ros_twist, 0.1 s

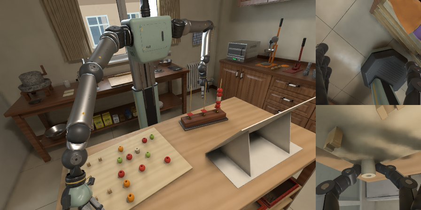R 667 -696 869, 45 -31 -84, 57 82 0, 20, tips 0 -20 145, 23 99 132, 0 18 146, -23 99 132. L 207 440 811, 17 2 -99, 49 -87 7, 126, tips 0 76 145, 23 -74 147, 0 -74 147, -23 -74 147. Base. Camera 1011 -546 1431, -75 44 -50, 55 83 -9

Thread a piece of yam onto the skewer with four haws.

right_twist: {linear: {x: -0.001, y: 0.000, z: 0.007}, angular: {x: 0.00, y: 0.00, z: 0.00}}
right_gripper: {position: 0.005}
right_thumb: {thumb_x: 0.000, thumb_y: 0.000, thumb_z: 0.000}
right_index: {index_x: 0.000, index_y: -0.023, index_z: 0.020}
right_middle: {middle_x: 0.000, middle_y: 0.000, middle_z: 0.000}
right_ring: {ring_x: 0.000, ring_y: -0.019, ring_z: 0.016}
left_twist: {linear: {x: 0.000, y: 0.000, z: 0.000}, angular: {x: 0.00, y: 0.00, z: 0.00}}
left_gripper: {position: 0.126}
left_thumb: {thumb_x: 0.000, thumb_y: 0.000, thumb_z: 0.000}
left_index: {index_x: 0.000, index_y: 0.000, index_z: 0.000}
left_middle: {middle_x: 0.000, middle_y: 0.000, middle_z: 0.000}
left_ring: {ring_x: 0.000, ring_y: 0.000, ring_z: 0.000}
cmd_vel: {linear: {x: 0.000, y: 0.000}, angular: {z: 0.00}}
